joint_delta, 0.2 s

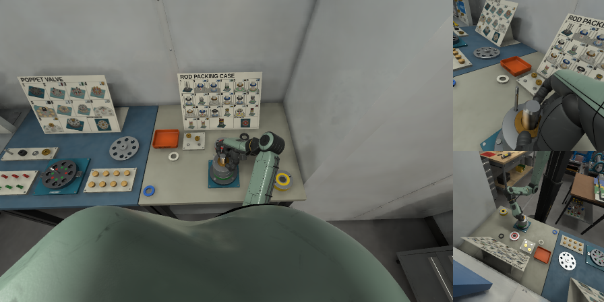R joints -17 8 104 45 -99 -27, 422 287 127, -43 19 -89, 40 91 0, 27, tips 22 25 129, 22 88 131, 8 54 76, -13 52 68. Torso joints 762. Base. Head 34 58. Camera 87 40 878, 44 30 -85, 56 -83 0

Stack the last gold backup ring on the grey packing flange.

R500499500499500500498m500500500r500500501 B500500500 E499500
